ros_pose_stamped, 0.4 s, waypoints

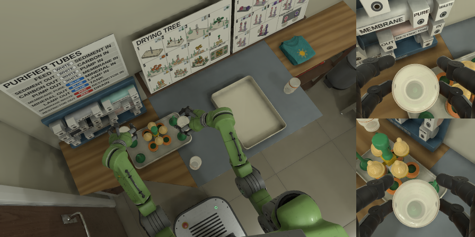R 593 -79 255, 49 46 -74, 69 -72 1, 51, tips 18 -34 147, 18 33 147, -18 34 147, -18 -34 146. L 681 172 255, 62 -25 -75, -38 -93 0, 51, tips 18 33 147, 18 -33 146, -18 -34 147, -18 35 147. Base. Camera 262 109 1397, 29 -15 -95, -47 -88 -1
right_pose: {position: {x: 0.5928, y: -0.0794, z: 0.2551}, orientation: {x: -0.865, y: -0.351, z: -0.333, w: 0.130}}
right_gripper: {position: 0.0510}
right_thumb: {thumb_x: 0.0184, thumb_y: -0.0338, thumb_z: 0.1467}
right_index: {index_x: 0.0184, index_y: 0.0332, index_z: 0.1466}
right_middle: {middle_x: -0.0184, middle_y: 0.0345, middle_z: 0.1466}
right_ring: {ring_x: -0.0184, ring_y: -0.0342, ring_z: 0.1463}
left_pose: {position: {x: 0.6812, y: 0.1718, z: 0.2545}, orientation: {x: 0.916, y: -0.181, z: 0.350, w: 0.069}}
left_gripper: {position: 0.0505}
left_thumb: {thumb_x: 0.0184, thumb_y: 0.0332, thumb_z: 0.1467}
left_index: {index_x: 0.0184, index_y: -0.0333, index_z: 0.1463}
left_middle: {middle_x: -0.0184, middle_y: -0.0344, middle_z: 0.1465}
left_ring: {ring_x: -0.0184, ring_y: 0.0346, ring_z: 0.1468}
base: {forward: 0.0000, left: 0.0000, turn_left: 0.000}

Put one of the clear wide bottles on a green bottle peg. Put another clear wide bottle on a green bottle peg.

right_pose: {position: {x: 0.5883, y: -0.0713, z: 0.2400}, orientation: {x: -0.863, y: -0.358, z: -0.330, w: 0.136}}
right_thumb: {thumb_x: 0.0184, thumb_y: -0.0340, thumb_z: 0.1467}
right_index: {index_x: 0.0184, index_y: 0.0335, index_z: 0.1467}
right_middle: {middle_x: -0.0184, middle_y: 0.0284, middle_z: 0.1455}
right_ring: {ring_x: -0.0184, ring_y: -0.0294, ring_z: 0.1455}
left_pose: {position: {x: 0.6828, y: 0.1674, z: 0.2420}, orientation: {x: 0.916, y: -0.181, z: 0.351, w: 0.070}}
left_gripper: {position: 0.0509}
left_thumb: {thumb_x: 0.0184, thumb_y: 0.0334, thumb_z: 0.1467}
left_index: {index_x: 0.0184, index_y: -0.0336, index_z: 0.1464}
left_middle: {middle_x: -0.0184, middle_y: -0.0293, middle_z: 0.1455}
left_ring: {ring_x: -0.0184, ring_y: 0.0296, ring_z: 0.1464}
base: {forward: -0.0001, left: 0.0001, turn_left: 0.000}
